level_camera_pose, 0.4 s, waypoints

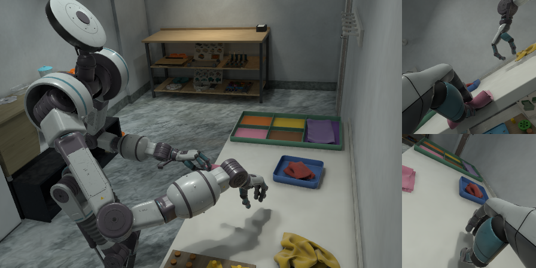R 146 946 1226, 6 100 6, 72 -9 68, 41, tips 21 27 153, 30 88 154, 6 88 155. L -48 999 1551, 67 71 -21, -67 71 22, 0, tips 21 -45 154, 29 -64 155, 6 -65 155. Base. Camera 1024, -3 45 89, 100 7 0
R537736557506600506572491568041t500500500i500500500m500500500 L488750638567571479433571522000t500500500i500500500m500500500 B500500500

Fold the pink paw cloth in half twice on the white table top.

R537737557506600506572492569041t500501500i501501500 L489748638567571479432570521000t504463484i499524489m501513493
